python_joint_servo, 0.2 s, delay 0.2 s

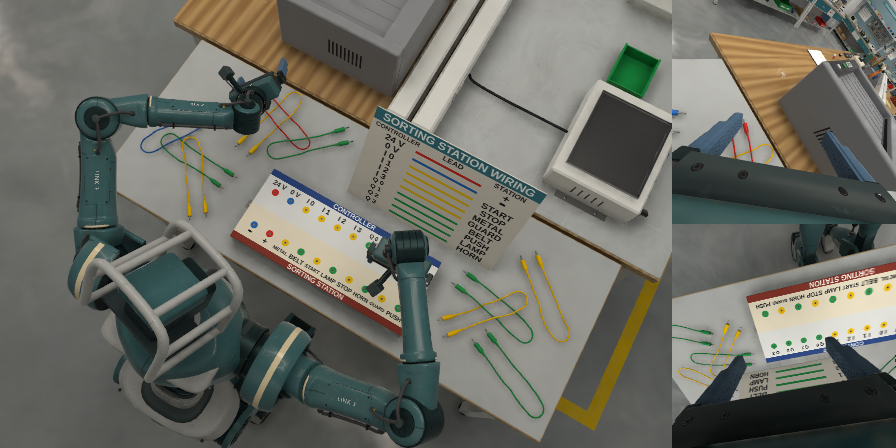R joints -8 123 31 110 -52 96 -146, 347 -332 238, 0 0 -100, 0 100 0, 110. L joints 121 26 -118 94 58 -76 -54, 630 182 200, 77 34 -54, 60 -69 41, 110. Torso joints 254. Base. Camera 42 -345 1511, 25 13 -96, 49 -87 1
right.servo_j([-0.132, 2.147, 0.533, 1.923, -0.906, 1.675, -2.557])
right.gripper.move(0.110)
left.servo_j([2.119, 0.461, -2.052, 1.646, 1.021, -1.331, -0.939])
left.gripper.move(0.110)
torso.move(0.254)
base.move(0.000, 0.000, 0.000)

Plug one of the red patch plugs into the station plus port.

left.servo_j([2.191, 0.444, -2.170, 1.566, 1.202, -1.561, -1.122])
